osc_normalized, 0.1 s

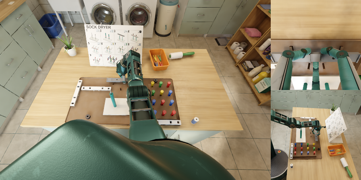R 431 481 907, 0 0 -100, 22 -98 0, 36, tips 0 -25 151, 21 12 151, -26 15 153. Base. Head 43 57. Camera 82 49 1596, 40 38 -84, 69 -73 0

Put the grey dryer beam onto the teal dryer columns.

[-0.001, -0.001, 0.064, 0.000, 0.000, 0.000, 0.71, 0.000, 0.000, 0.000, 0.000, 0.000, 0.000, 0.000, 0.000, 0.000, 0.000, 0.000, 0.000, 0.000, 0.000]
